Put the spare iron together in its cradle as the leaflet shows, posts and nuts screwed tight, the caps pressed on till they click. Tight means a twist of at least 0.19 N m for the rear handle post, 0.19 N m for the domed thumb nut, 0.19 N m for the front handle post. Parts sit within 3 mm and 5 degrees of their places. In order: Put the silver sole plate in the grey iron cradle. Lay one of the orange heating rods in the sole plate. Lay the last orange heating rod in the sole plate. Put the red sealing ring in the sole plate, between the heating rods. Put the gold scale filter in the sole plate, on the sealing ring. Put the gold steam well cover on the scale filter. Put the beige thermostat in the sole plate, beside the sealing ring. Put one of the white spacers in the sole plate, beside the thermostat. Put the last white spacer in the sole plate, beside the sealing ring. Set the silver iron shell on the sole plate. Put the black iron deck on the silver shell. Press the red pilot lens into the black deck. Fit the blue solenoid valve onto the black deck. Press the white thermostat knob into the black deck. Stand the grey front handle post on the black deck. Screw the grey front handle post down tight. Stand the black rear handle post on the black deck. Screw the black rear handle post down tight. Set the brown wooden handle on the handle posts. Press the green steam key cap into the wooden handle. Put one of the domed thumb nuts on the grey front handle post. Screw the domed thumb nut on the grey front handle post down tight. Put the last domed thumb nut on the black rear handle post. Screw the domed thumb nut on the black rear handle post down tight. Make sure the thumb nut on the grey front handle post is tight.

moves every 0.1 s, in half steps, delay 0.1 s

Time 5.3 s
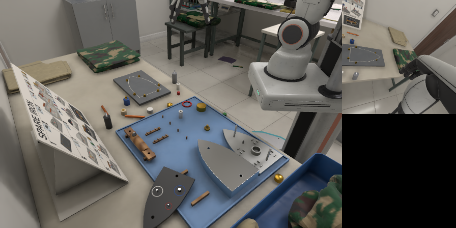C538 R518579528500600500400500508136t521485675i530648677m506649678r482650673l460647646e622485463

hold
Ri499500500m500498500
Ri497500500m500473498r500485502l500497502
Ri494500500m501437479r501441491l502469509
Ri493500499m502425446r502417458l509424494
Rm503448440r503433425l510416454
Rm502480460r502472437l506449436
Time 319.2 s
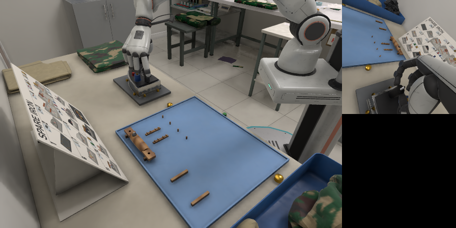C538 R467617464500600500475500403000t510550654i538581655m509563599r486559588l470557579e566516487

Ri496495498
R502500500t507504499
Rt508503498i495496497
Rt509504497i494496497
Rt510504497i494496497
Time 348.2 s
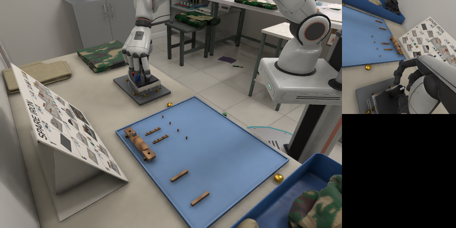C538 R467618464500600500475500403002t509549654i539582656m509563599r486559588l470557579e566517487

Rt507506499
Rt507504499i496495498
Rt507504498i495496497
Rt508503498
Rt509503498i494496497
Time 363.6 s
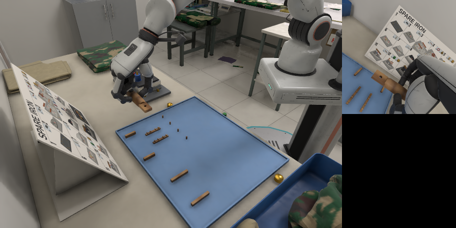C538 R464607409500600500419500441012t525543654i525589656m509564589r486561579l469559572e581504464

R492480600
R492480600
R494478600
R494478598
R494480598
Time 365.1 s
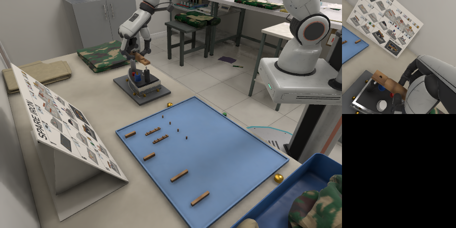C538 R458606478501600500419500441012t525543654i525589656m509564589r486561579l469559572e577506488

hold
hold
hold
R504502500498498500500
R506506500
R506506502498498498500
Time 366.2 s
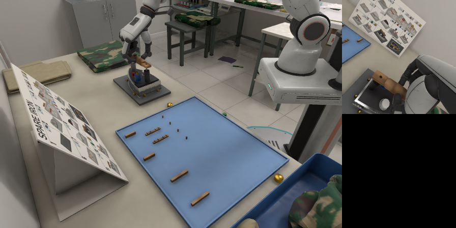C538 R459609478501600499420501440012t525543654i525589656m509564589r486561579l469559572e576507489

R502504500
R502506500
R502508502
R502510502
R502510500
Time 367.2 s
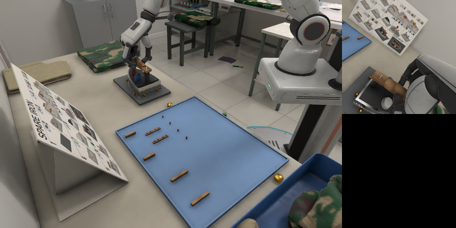C538 R458613478501600499420500440012t525543654i525589656m509564589r486561579l469559572e575508489

hold
R502498500
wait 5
R502498502t500504499i501496499
Rt501500500i500499500
Rt500499500i500501500
Rt500498500i500502500
Rt500498500i500502500
Rt500497500i500503500
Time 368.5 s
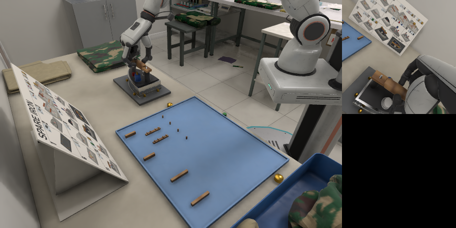C538 R458613478501600499420500440016t525541654i525591656m509564589r486561579l469559572e575508489

Rt499497500
Ri499503500m500499505r500498503l501498503
Rm500498510r500498505l500498504
Rm500497511r500496507l501497508
R504484498i500501500m500500508r500498508l500499506
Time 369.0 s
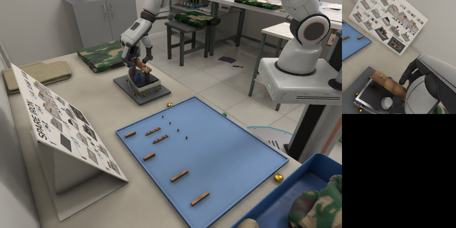C538 R458613478501600499420500440020t524537654i524595656m509562599r486558585l469557577e575508489

R506458498500504502500m500500505r500499506l501499503
R520442489500514502500m500500504r500501505l501500502
R547442472500526500500r500500503l501500502
R568458459502532500500r500500503l500500502
R578478451502534500500l500500503
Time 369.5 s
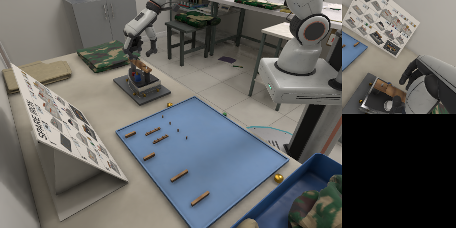C538 R467601473500600499411499455020t524537654i524596656m509562605r486557593l470556582e590497484

R580496451500534498500
R574504455500530498500
R566506461502528498500
R560508465502524498500
R551508470502520498500
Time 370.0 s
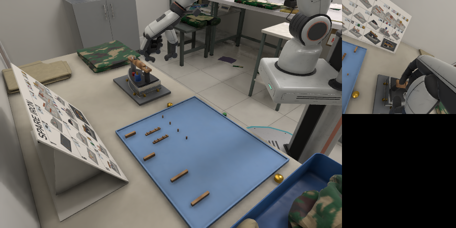C538 R486602461500600498401499483020t524537654i524596656m509562605r486557594l469556584e609489478

R547510472502520498500
R547508472500520498500
R547508472500518498500
R547508472500518498500
R545508472500520498500
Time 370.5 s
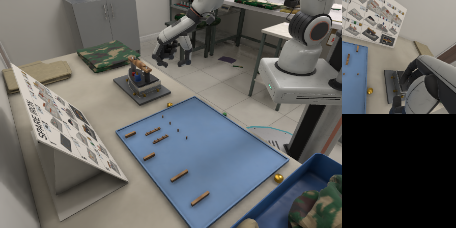C538 R499605453500600499400500502020t524537654i524596656m509562605r486557594l469556584e619486477

R551508470500524498500
R560510465502526498500
R566510459502528500500
R572514455500532500500
R578516453500534498500
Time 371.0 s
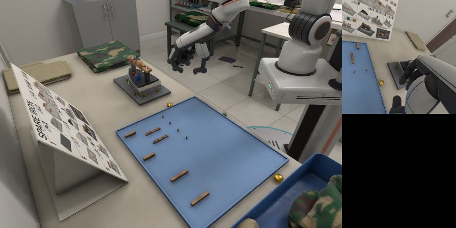C538 R515607443499600499404499528020t524538654i524596656m509562605r486557594l469556584e627485476

R584520452500536496500
R584522452500536496500
R580530451500536496500
R576542455500536496500
R568556459498536494500
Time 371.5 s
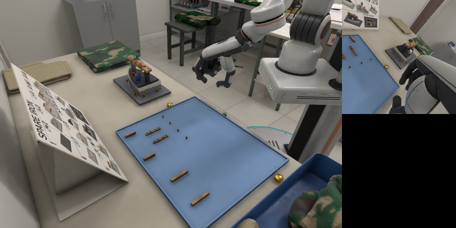C538 R536614430497600500419498559020t524538654i524596656m509562605r486557594l469556584e625486471

R560568465498536494500
R543578474498534494500
R529578483498530496500
R516568493498522496500
R506546498498512496500
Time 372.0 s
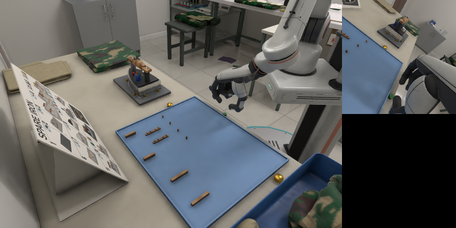C538 R547634423498600500440499580020t524538654i524596656m509562605r486557594l469556584e613491453

R502522502
hold
hold
R502500502t500504500i500496500
R504502502500502500500t500505500i500495500
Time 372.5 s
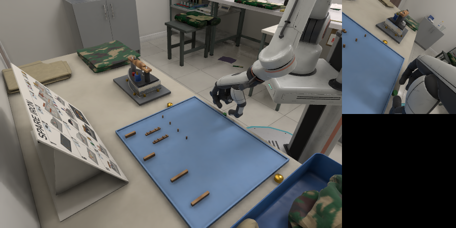C538 R547637423500600499441500581018t524538654i524595656m509562605r486557594l469556584e612493451

R504504502
R502504502i500496500
R500506502
R500508502t500501501i500498500
R502510500t500499500i500498499
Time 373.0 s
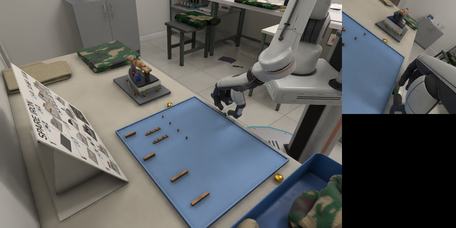C538 R547639424500600500442500581011t524543654i525590657m509561605r486557594l469556584e611493450

R502510500i500499500
R500510502t501500500i500499500
R500510502t501504499i501496499m500500498r500500498l501500498
R502508502t500502500i500500499m500500501r499500500l501500500
R502504502i500501500r500500501
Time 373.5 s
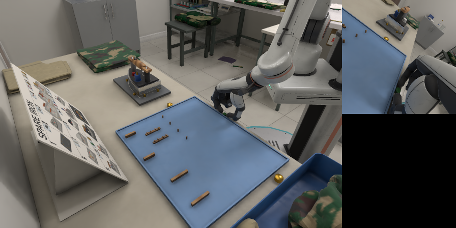C538 R547642423500600500442500581008t525545654i525587656m509561604r486557593l470556583e609494448

R500502502r500500501
hold
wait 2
Rt500504500i500496500
Rt500505500i500495500
Rt500505500i500495500
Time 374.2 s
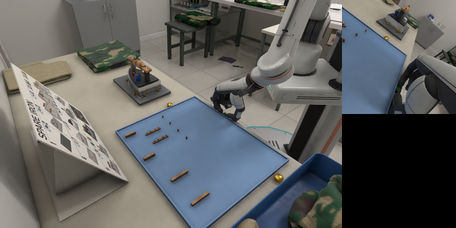C538 R547642424500600500442500581007t524546654i525587657m509561606r486557594l470556584e609495448

Ri500495500
Rt500502500i501495500
Rt500498500i500499499
Rt501501499i501498498m500500498r500500498l500500499
Rt501505497i501495497m500499495r500500496l500500496
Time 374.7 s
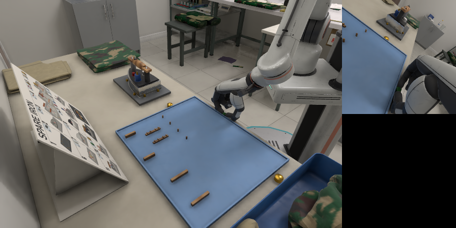C538 R547642424500600499442500581003t524548655i526583657m509561606r486557594l470556584e609495448

Rt501507497i501494497r500500496l501500496
Rm500500495r500500496l501501496
Rt501507498i501494498m500500495r500500496l501501497
Rm500500495r500500496l501501497
Rm500500496r500501496l500501497
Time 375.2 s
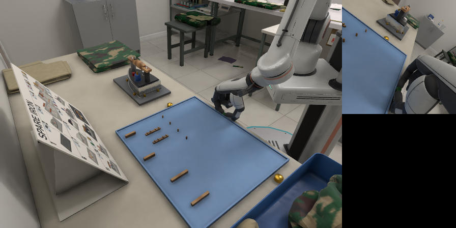C538 R547642424500600500442500581000t525550654i526581656m509561597r486557587l470557578e609495448

Rm500500496r500501496l500501497
Rm500500496r499501496l500501497
hold
R500502502m500501497r499501497l500501498
hold
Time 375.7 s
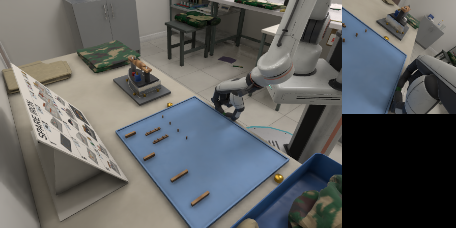C538 R547642424500600499442500581000t525550654i526582656m509561592r486558582l470558574e609495448

Rm500502498r500502498l500501499
hold
hold
R500482502500498500500m500501500r500502499
R496456504
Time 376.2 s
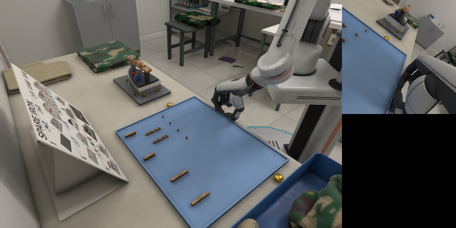C538 R547641424500600500441500581001t525550654i526581656m509563589r486560579l469560572e610494449

R481436513500494500500
R461428524500488500500
R443432534500484500500
R430442539500484500500
R424454543502484500500
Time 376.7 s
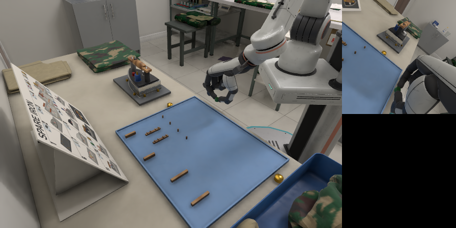C538 R535624430501600499433501574001t525550654i526581656m509564589r486561579l469560572e616489462

R420462545502484502500
R418466545500484502500
R416468546500484502500
R418470549502484504500
R416470550502484504500
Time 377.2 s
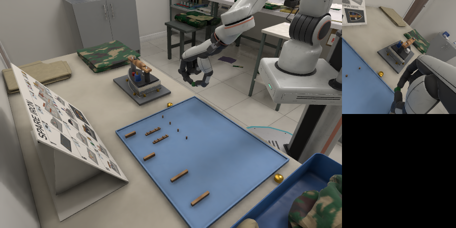C538 R513615443502600499422502562001t525550654i526581656m509564589r486561579l469560572e613488468

R418470551500486504500
R418468551500486504500
R422468551500484504500
R420466555500484504500
R421464557502484504500
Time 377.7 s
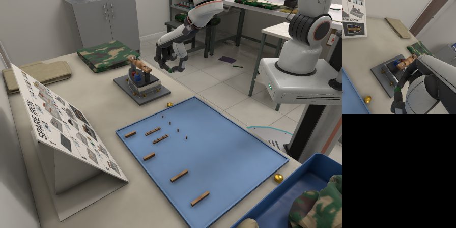C538 R490606456501600499413502550001t525550654i526581656m509564589r486561579l469560572e607490471

R425466557502484502500
R427466557500484502500
R425468559500484504500
R425470561500484504500
R423476563500484504500
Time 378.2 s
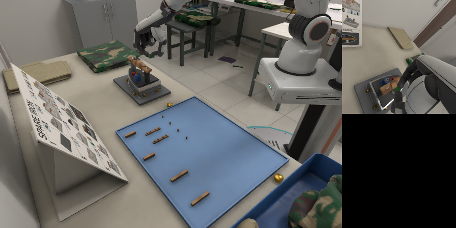C538 R469597472502600500406502535001t525550654i526581656m509564589r486561579l469560572e597493476

R429494559500486504500
R436514555500486502500
R456530538500490502500
R479538519500494504500
R496528506
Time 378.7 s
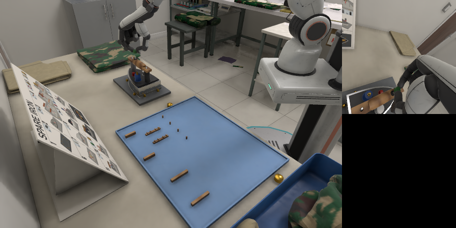C538 R455602484502600500403502524001t525550654i526581656m509564589r486561579l469560572e584500480

R502512500
Rt501507497i501493498
R502500498
hold
hold
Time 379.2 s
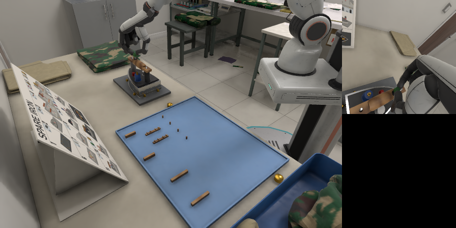C538 R455603484500600500403500524000t525551654i526581657m509564589r486561579l469560572e584500480

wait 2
R502498498
hold
R502498500
hold
R502500502
R502502504
R504504506
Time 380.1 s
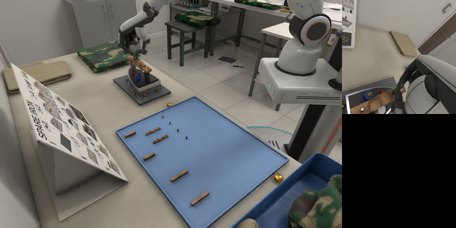C538 R455604484500600500403500524000t525551654i526581657m509564589r486561579l469560572e584500480

R504502506
R504502504
hold
R502502502
R502504502
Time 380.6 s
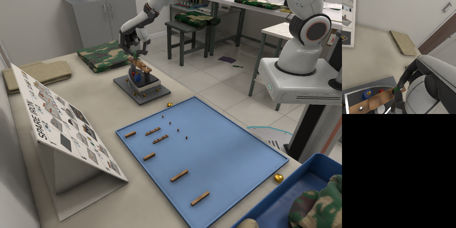C538 R455604485500600500403500524000t525551654i526581657m509564589r486561579l469560572e584500481

R502506502
R502510500
R504512500
R504514500
R502498502
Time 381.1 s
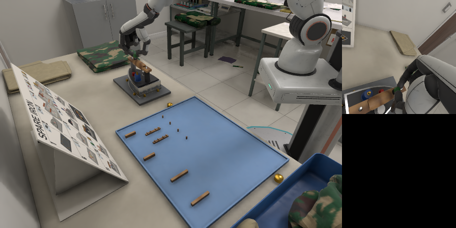C538 R455605485500600500403500524000t525551653i526581657m509564589r486561579l469560572e584500481

hold
hold
hold
Ri501493496
hold
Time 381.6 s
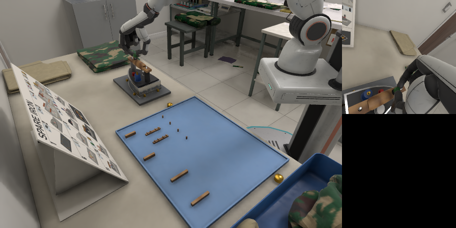C538 R455604485500600500403500524000t525551653i526581657m509564589r486561579l469560572e584500481

R504498500
R504496500
R502494500
R502494502
R502498502
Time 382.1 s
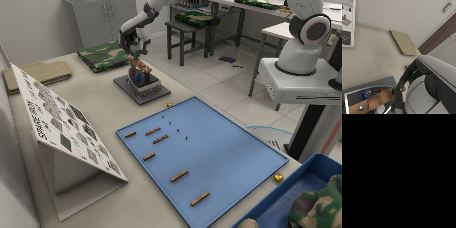C538 R455604485500600500403500524000t525551654i526580657m509564589r486561579l469560572e584500481

R502502502
R502502500
R502502502
R502502502
R502502500
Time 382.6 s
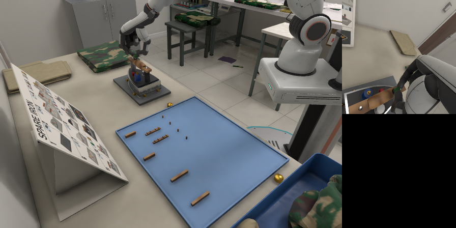C538 R455605485500600500403500524000t525551654i526580657m509564589r486561579l469560572e584500481

R502504500
R502506500
R502508502
hold
R502506500
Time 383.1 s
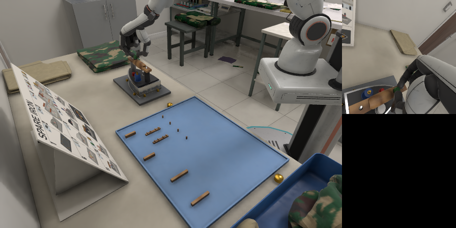C538 R455606485500600500403500524000t525551653i526580656m509564589r486561579l469560572e584501481

R502508500
hold
R502508502
R502510502
R502512502
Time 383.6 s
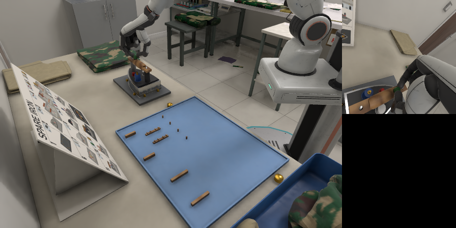C538 R455607485500600500403500524000t524550653i526580656m509564589r486561579l469560572e583501481

R502498500
hold
hold
hold
hold
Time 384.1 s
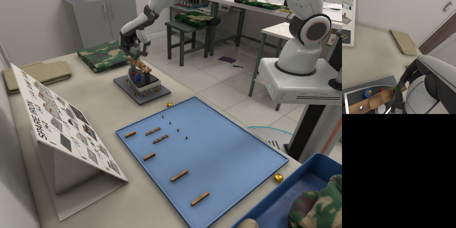C538 R455606485500600500403500524000t525550653i526580656m509564589r486561579l469560572e583501481

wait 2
R504504502
hold
R502506500
R502508500t502507499
hold
R502510500
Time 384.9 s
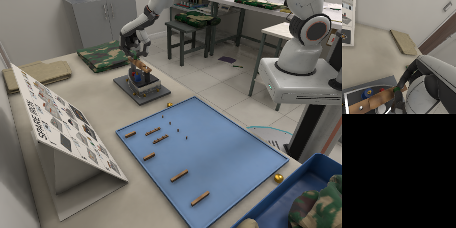C538 R455607485500600500403500524000t525551653i526580656m509564589r486561579l469560572e583501481

hold
R502512500
R502514500
R502516502
R502518502
hold
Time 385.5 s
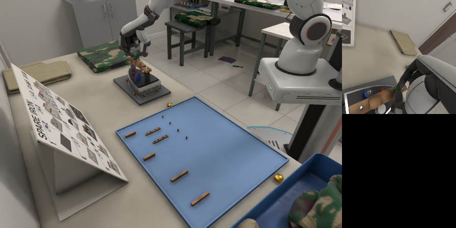C538 R455607485500600500403500524000t525550653i526580656m509564589r486561579l469560572e583501481

R502518500
hold
hold
hold
R502498500500500500500
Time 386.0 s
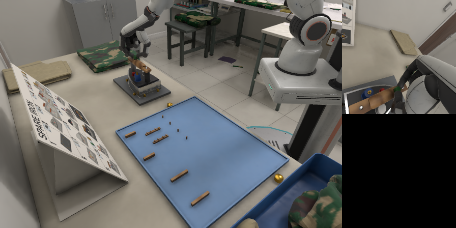C538 R455608485500600500403500524001t525550654i526580655m509564589r486561579l469560572e583501481

R502496500
hold
hold
hold
R502498500
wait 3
Rt501506498i501495498
Rt500502499i500498499
Rt500499500i500501500
Rt500499500i500501500
Rt500498500i500502500
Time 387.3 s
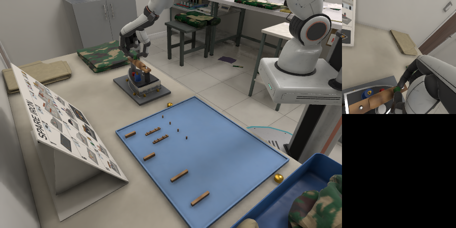C538 R454607485500600500403500524004t524548655i526583657m509564589r486561579l469560572e583501481

Rt501498500i500502500
Rt501496500i500503500
Rt500497500m500500501r500500501l500500501
Rt499500500i499502500m500499507r500499502l500500504
Rm500497510r500497509l501497507
R504494500i500501500m500498511r500498505l502495506
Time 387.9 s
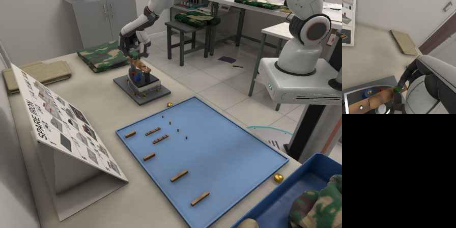C538 R454607485500600500403500524007t524546655i525586657m509562596r486559583l469559577e583501481

R508480496500498500500m500500503r500498509l501498506
R517468485500492500500m500500503r500499507l501498504
R538474458500480500500m500500503l500500503
R559490432500470500500l500500502
R567504421500466500500m500501503r500500501
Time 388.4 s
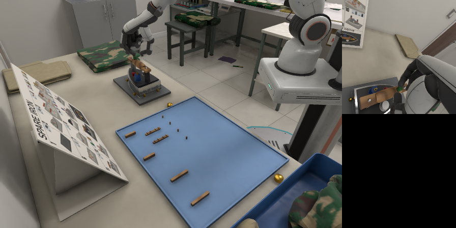C538 R462602476499600500401499511007t524546655i525587657m509561603r486557593l469555584e591496479

R568514419498466498500
R568524419498464498500
R567528421498464498500
R565536425498466498500
R561548427496464498500
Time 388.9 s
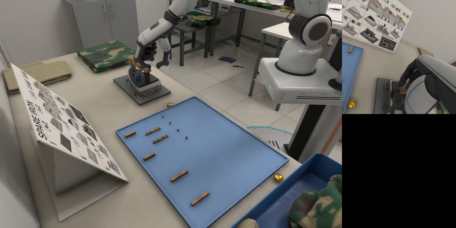C538 R480609454500600501403500477007t524546655i525587657m509562605r486557593l469555584e600492476

R551556442496468498500
R540560456496472498500
R532562465498474498500
R523566473498474500500
R517566481496476500500
